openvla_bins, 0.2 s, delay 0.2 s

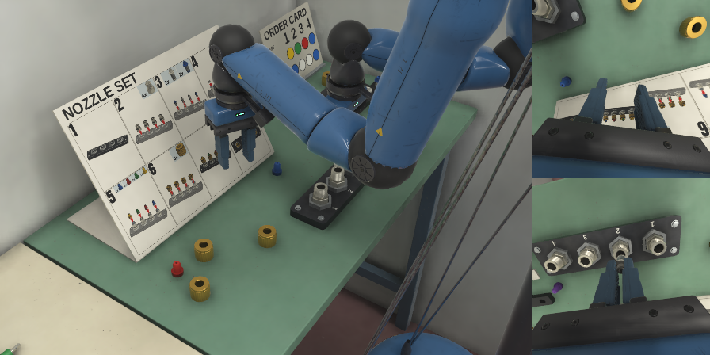R 143 -58 1212, 0 79 62, -57 51 -65, 11. L -57 -39 1166, 0 79 62, -89 28 -36, 40. Base. Camera 812, 1 -79 -62

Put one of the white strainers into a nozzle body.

129 134 133 128 128 128 20 128 128 128 128 128 128 109 128 128 128
